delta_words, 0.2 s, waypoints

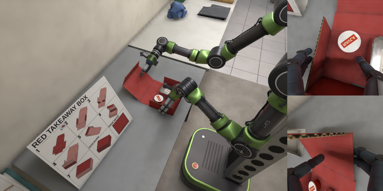R -16 790 843, -53 77 -35, 20 51 83, 48, tips 0 -33 130, 12 32 131, -12 32 131. L 120 815 624, -47 88 -1, 34 19 92, 112, tips 0 64 146, 12 -66 147, -12 -66 147. Base. Camera 847, 0 76 65, 100 0 0

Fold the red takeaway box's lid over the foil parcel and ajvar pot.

R right 31 up 17 near 13 tipnear 4 ccw 3 tipleft 7 close 1t500500500i500500499m500499499 L down 18 near 3 tipnear 5 open 9t500509498i500500500m500500499 B500500500
